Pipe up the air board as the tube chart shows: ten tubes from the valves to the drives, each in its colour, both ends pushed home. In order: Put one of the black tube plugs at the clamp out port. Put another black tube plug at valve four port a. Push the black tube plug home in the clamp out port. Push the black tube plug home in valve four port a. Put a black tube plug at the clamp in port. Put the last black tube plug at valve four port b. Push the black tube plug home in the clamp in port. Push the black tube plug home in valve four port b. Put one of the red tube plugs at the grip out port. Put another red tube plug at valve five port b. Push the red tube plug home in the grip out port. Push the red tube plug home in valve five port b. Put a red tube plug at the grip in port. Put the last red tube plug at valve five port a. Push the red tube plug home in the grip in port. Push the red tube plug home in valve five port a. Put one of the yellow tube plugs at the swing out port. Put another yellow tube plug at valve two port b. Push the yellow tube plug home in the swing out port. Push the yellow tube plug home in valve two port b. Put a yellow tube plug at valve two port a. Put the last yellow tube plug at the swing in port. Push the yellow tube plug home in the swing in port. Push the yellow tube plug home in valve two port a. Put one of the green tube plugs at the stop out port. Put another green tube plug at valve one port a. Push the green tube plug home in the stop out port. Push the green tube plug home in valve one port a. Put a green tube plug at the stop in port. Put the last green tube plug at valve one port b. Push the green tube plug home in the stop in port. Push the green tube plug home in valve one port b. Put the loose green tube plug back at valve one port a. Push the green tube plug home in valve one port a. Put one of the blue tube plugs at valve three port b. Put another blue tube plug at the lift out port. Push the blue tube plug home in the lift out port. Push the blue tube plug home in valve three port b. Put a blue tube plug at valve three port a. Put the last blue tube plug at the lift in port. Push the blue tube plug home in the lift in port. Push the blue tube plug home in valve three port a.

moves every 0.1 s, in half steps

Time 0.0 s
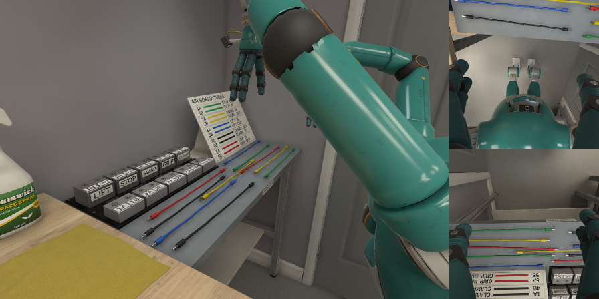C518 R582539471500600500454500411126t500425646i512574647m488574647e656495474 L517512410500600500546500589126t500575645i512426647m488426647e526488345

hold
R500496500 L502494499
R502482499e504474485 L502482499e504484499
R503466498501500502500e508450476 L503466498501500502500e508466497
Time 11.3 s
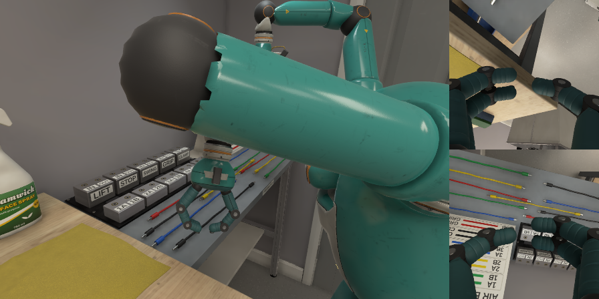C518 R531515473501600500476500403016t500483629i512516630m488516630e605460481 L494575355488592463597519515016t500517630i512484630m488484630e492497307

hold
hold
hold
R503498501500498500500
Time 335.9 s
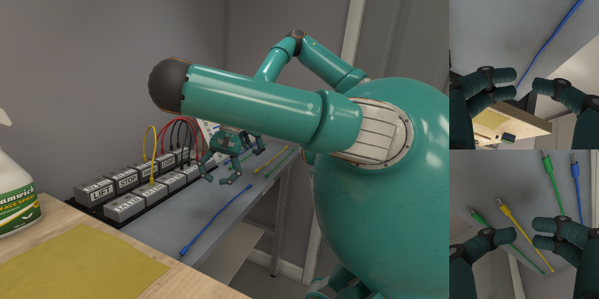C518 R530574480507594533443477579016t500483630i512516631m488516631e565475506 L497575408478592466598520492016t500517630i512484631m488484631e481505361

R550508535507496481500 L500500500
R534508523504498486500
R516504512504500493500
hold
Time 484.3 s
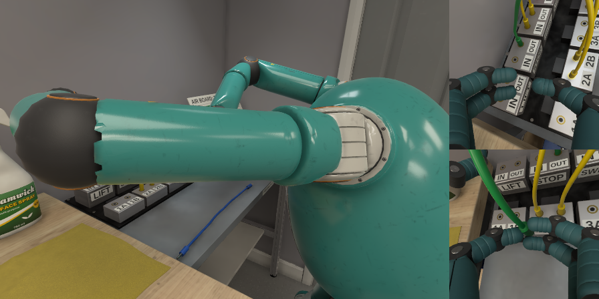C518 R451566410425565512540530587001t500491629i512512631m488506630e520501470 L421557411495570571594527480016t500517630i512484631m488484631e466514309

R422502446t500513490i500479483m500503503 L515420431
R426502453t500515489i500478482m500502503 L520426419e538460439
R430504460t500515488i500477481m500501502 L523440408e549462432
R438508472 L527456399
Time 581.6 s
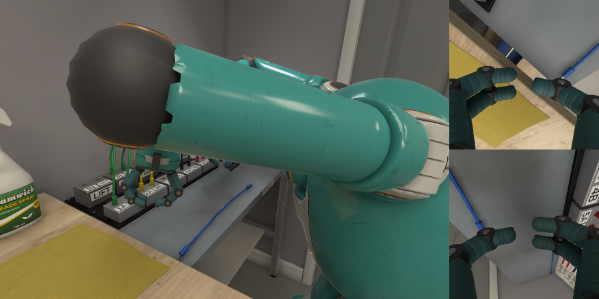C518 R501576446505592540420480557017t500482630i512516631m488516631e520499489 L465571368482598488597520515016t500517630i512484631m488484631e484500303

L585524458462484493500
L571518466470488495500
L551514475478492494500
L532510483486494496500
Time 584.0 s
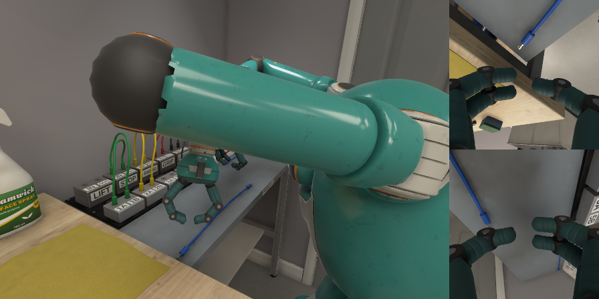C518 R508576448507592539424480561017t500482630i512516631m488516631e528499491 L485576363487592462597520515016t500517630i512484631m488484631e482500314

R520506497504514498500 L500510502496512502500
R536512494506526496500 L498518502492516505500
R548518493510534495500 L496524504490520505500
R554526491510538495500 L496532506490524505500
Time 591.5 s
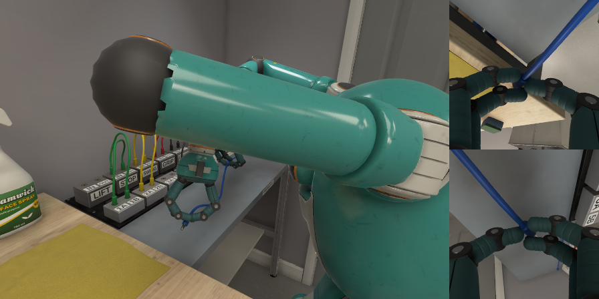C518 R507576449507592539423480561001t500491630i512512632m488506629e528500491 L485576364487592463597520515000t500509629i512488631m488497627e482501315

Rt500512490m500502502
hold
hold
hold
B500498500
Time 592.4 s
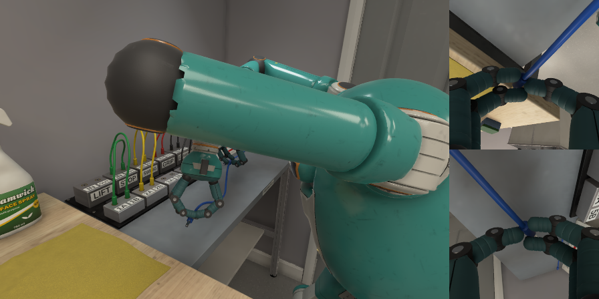C518 R510576453507592540423480561001t500491630i512512632m488506629e531500496 L488576368487592463597519515000t500509629i512488631m488497627e485501320

B491469501
Lt500490491i500516487 B492470501
B493474501
B494480501
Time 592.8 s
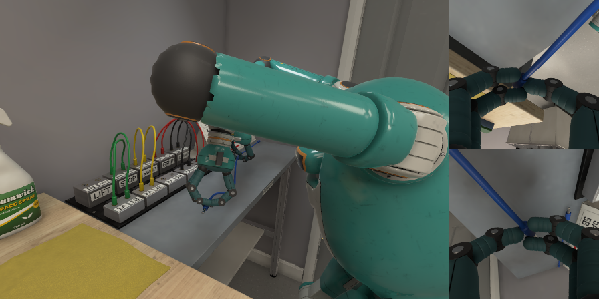C518 R516576464507592539423480560001t500491630i512512632m488506629e537500508 L494576379487592462597520515000t500509629i512488631m488497627e492501331

B496488501
Ri500482488m500504504
hold
hold
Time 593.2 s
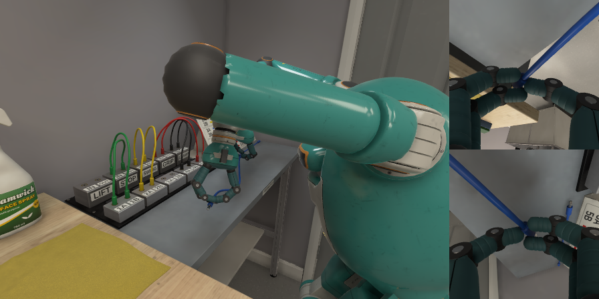C518 R518576468507592539423480560001t500491630i512512632m488506629e539500511 L496576382487592462597520516000t500509629i512488631m488497627e494501333

hold
hold
hold
hold
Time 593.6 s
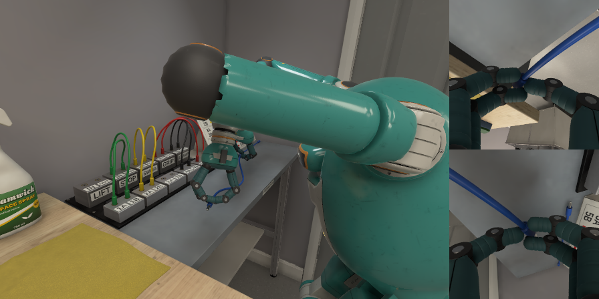C518 R518576468507592539423480560001t500491630i512512632m488506629e539500510 L496576382487592463597520516000t500509629i512488631m488497627e494501333

hold
hold
hold
hold
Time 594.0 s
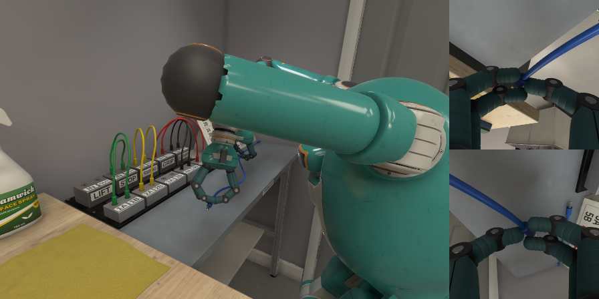C518 R518576468507592539423480560001t500491630i512512632m488506629e539500510 L496576382487592463597520516000t500509629i512488631m488497627e494501333

hold
Ri500482487m500505505
R498498500500502502500 L498498502502498500500
R492490500498504504500 L488488505506496502500
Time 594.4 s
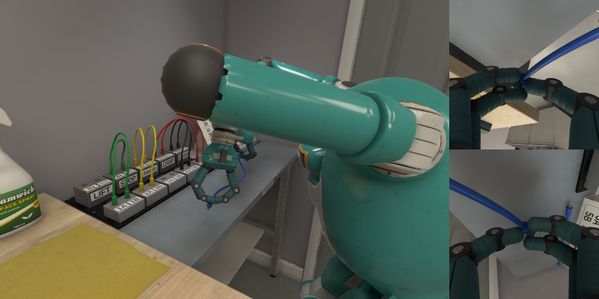C518 R518576468507592539423480561001t500491630i512512632m488506629e539500510 L496576383488592463597520516000t500509629i512488631m488497627e494501333

R484478499495510510500 L476476509512492505500
R474466497491518517500 L459460518519484509500
R464454496489524523500 L443448523527478510500
R456442497486530529500 L430434530535472514500
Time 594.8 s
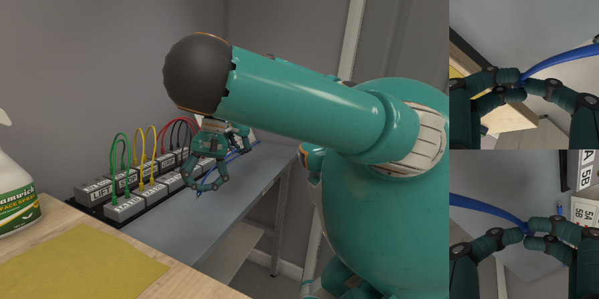C518 R512569467501594534434475571001t500491630i512512632m488506630e542496513 L488568386486596474593522529000t500509628i512488631m488496628e496498328

R450434495484534535500 L420426535539468516500i500518485
R448430495484536535500 L418422537541468518500t500490490
R448430495484536535500t500512489i500481486e520470505 L418422535543468518500t500488489m500493506e515482477
R448432495484536535500t500512490m500505504e518470503 L416420535543468518500t500487488i500520484m500494506e513482483
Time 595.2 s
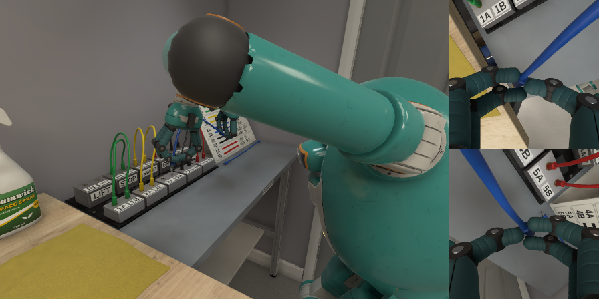C518 R501554466484596524462471588001t500491629i512512632m488506630e547490515 L470552394477597499580519557000t500508628i512488631m488496628e499494322

R448432495484534535500e514474499 L416422537541468518500t500488489i500519485m500493506e508488492
R446432495484534537500 L416428539541468518500t500487488i500520484m500494506e502496500
R446434495484534537500 L412438539543468518500t500486487i500521483m500495505e498500504
R446436493484534535500 L408450541543468518500e495504510
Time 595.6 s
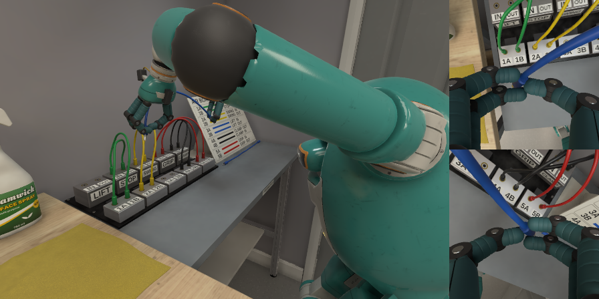C518 R489539465465591520494477597001t500491629i512512632m488506630e550485515 L451536403462590521561507579000t500508628i512488631m488496628e500492322

R443442491484536535500 L402466544541468518500m500495506
R435452490484536535500 L399478548541466518500
R429468492484534535500 L395492550543466518500
R423482490486534537500 L395498550541468518500
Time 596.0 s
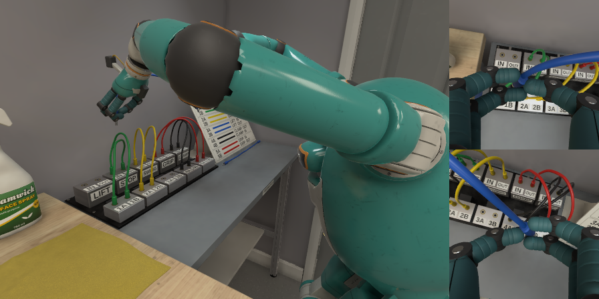C518 R475529463448583521525491596001t500491629i512512632m488506630e547484511 L428530413445576535540487591000t500508628i512488631m488496628e496497328

R419490489486534537500t500514488i500480484m500503503 L401504548539470518500
R415496489484534537500t500515487i500478483m500502502 L416514541533474516500
R415498489484534537500t500516486i500478482m500501502 L434528532527480512500
R415498489484534535500e461512452 L457546522516486507500
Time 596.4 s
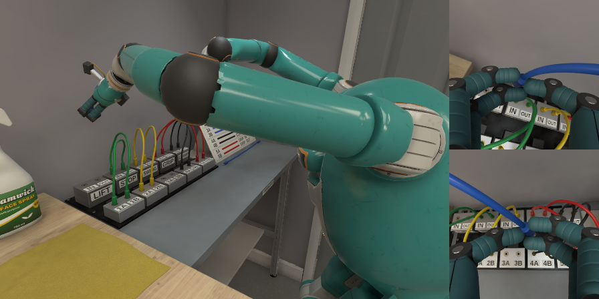C518 R459527461436572528547508588001t500491629i512512632m488506630e539487503 L411531421431561539526470592000t500508628i512488631m488496629e492504337

R419496487484534535500i500477482 L477562513510492505500
R427496488486530533500 L490570505t500487488i500521482m500494505
R439500491490524527500 L500578502t500490491i500518486m500492506
R458498494493516518500 L500574502t500491492i500517487
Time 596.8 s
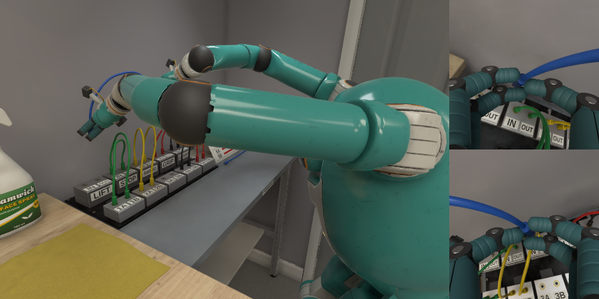C518 R440526459428558538563532571001t500491629i512512632m488506630e531491492 L406546423428556540522464591000t500508628i512488631m488496629e491512338

R476498495495510512500i500478482 L500574500e498530500
R490500499t500512489i500480484m500505504 L500574500
Rt500512490i500481485 L502570502
L502566500
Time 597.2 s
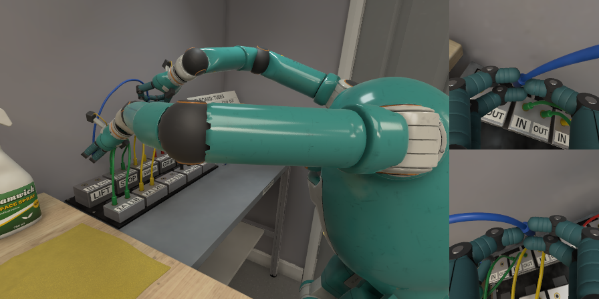C518 R437526459427555540564537567001t500491629i512512632m488506630e529492490 L406562423428556540522464591000t500508628i512488631m488496629e490520339

Ri500480485 L500552498t500490494i500515494m500504497
L498536500
L500524500
L500510500
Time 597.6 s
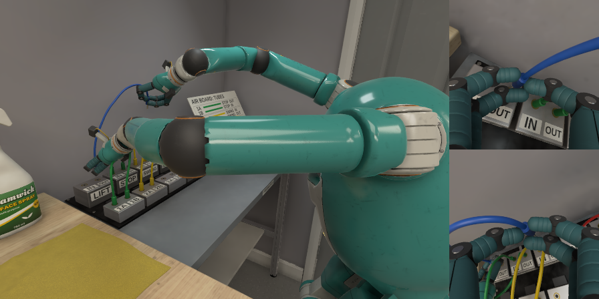C518 R437526459427555540564537567001t500491629i512512632m488506630e529492490 L406570423428556540522465591000t500509629i512488632m488498627e490525339

Lt500493495i500512495m500499500
hold
hold
hold
L500506500500500500500
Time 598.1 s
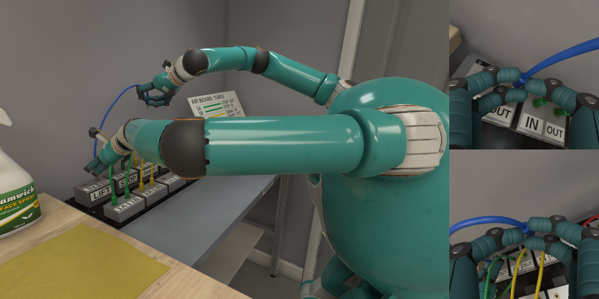C518 R437526459427555540564537567001t500491629i512512632m488506630e529492490 L406571423428557540522465591000t500509629i512489632m488497627e490525339

L498512498500500498500
L498520498
L498522498500500498500
L498520498
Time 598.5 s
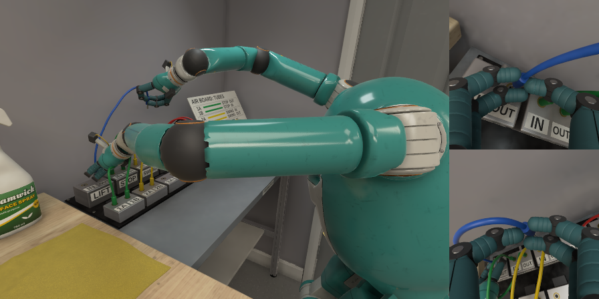C518 R437526459427555540564537567001t500491629i512512632m488506630e529492490 L406575423429558539521465591000t500509629i512489632m488497627e490526340

L498514498500500500500
L500514500
L500512500
L500512500
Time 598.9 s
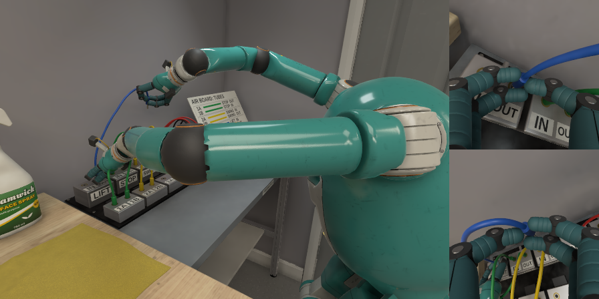C518 R437526459427555540564537567001t500491629i512512632m488506630e529492490 L406577423429558539521465591000t500509629i512489632m488497627e490528341

L498512500t500491494i500513494m500501499
L498514500500500500500t500489493i500514493m500503499
L500514498t500487492i500515492m500504498
Lt500486490i500516491m500505497
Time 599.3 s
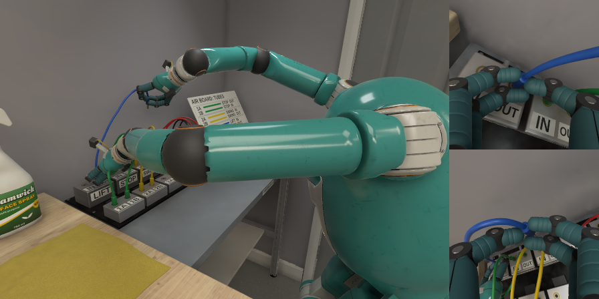C518 R437526459427555540564537567001t500491629i512512632m488506630e529492490 L406578423429558539522465591000t500509629i512489632m488499627e490528341

Lt500485489i500518490m500505497
Lt500484488
Lm500505497
Lt500488492i500514493m500503498
L498506498t500496497i500505498m500501499
L498504500t500501500i500499500m500499500
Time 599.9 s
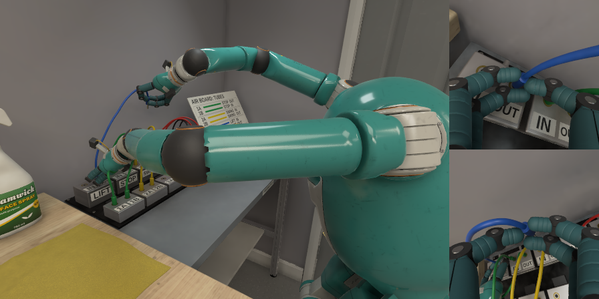C518 R437526459427555540564537567001t500491629i512512632m488506630e529492490 L406578423429558539521465591000t500509629i512489632m488500627e490529341

L500504500498502500500t500502500i500498500m500497500
L500502500494508500500t500503500i500497500m500496500
L498498496484520503500t500504500i500496500m500495500
L496496494474534505500t500508501i500494499m500489502
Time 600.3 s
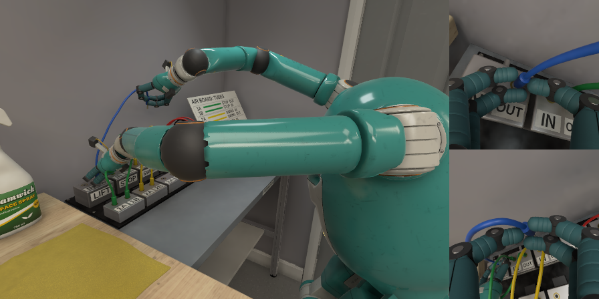C518 R437526459427555540564537567001t500491629i512512632m488506630e529492490 L406579423433562541531474591006t500513629i512485632m488495627e490527341

L496492496468544508500t500508501i500497499m500489503
L498494498465550510500t500505500i500500499m500491503
L496496498465554514500t500501500m500493503
L496498502467556518500t500498500m500497502
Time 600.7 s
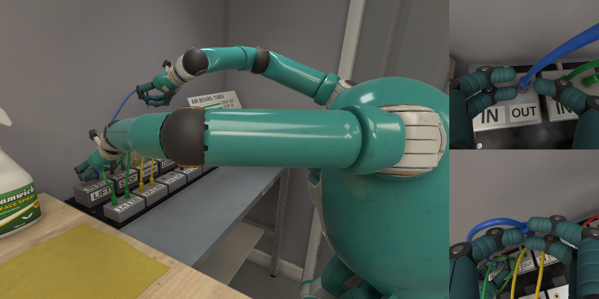C518 R437526459427555540564537567001t500491629i512512632m488506630e529492490 L406578422444568547564499577018t500519630i512483631m488484630e490522343

L498500502467556522500m500499501
L498500502471554524500
L498500502477546519500
L500500502483534515500t500497500i500504500m500504500
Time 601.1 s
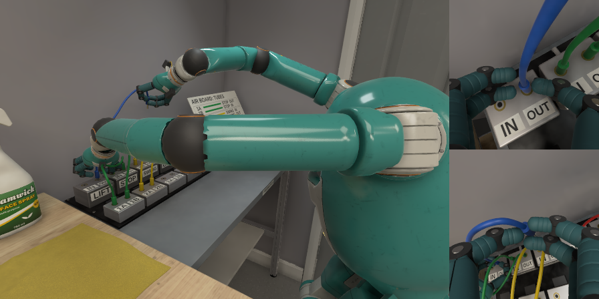C518 R437526459427555540564537567001t500491629i512512632m488506630e529492490 L405577423452570553585522547016t500517630i512484631m488484631e490525345

L502500502491520511500t500495500i500506500m500505500
Lm500505500
Lt500496500i500506500m500505500
Lt500501500i500506500m500505500
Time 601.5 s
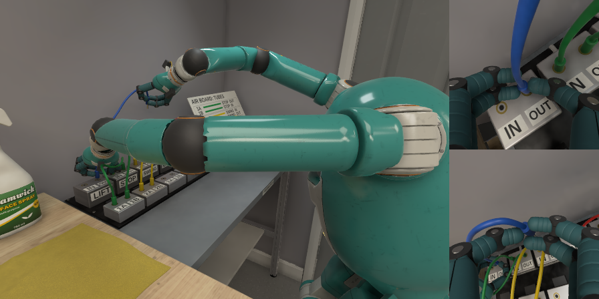C518 R437526459427555540564537567001t500491629i512512632m488506630e529492490 L406578423453570553587526542006t500512630i512490631m488489631e490525345

Li500506499m500500499
L500502500i500506499
Li500506499m500499499
Li500505500
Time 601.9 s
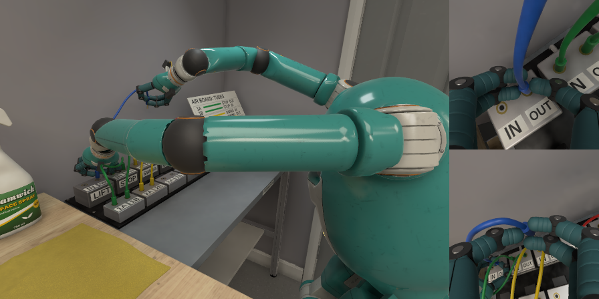C518 R437526459427555540564537567001t500491629i512512632m488506630e529492490 L405578424453570553587526542004t500514630i512496631m488489630e490526345

Lt500496498i500502499m500502499
Lt500489494i500506495m500508496
Lt500483489i500511491m500514493
Lt500482487i500513490m500516491
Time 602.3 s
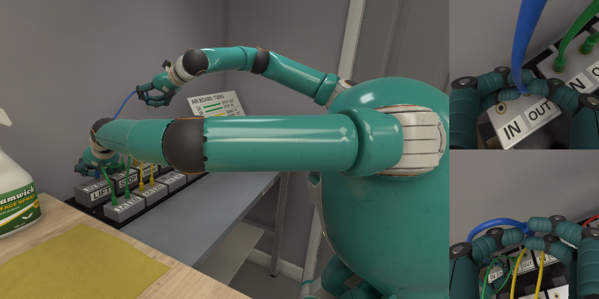C518 R437526459427555540564537567001t500491629i512512632m488506630e529492490 L406578424453570553587526542000t500511629i512501627m488489630e490526345

Lt500482487i500511493
Lt500482487m500517490
Lm500518490
Li500510493
Lt500482487
hold
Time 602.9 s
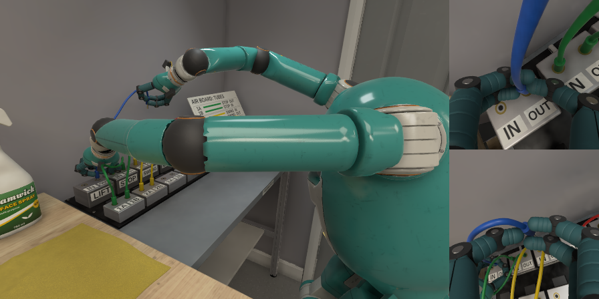C518 R437526459427555540564537567001t500491629i512512632m488506630e529492490 L406578424453570553587526542000t500510629i512503628m488488631e490526345

L500504498
L498508498
L498514498
L500520498
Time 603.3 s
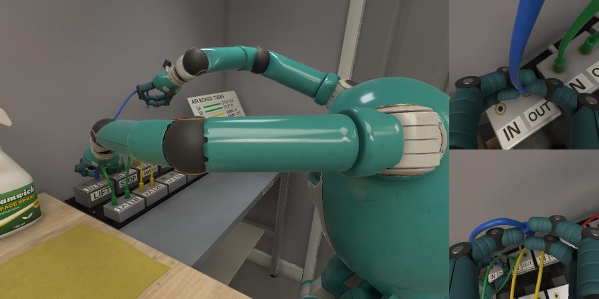C518 R437526459427555540564537567001t500491629i512512632m488506630e529492490 L406578424453570554587527542000t500510629i512503628m488488631e490526345

L500526496
L500530496
L500534496
L500536496
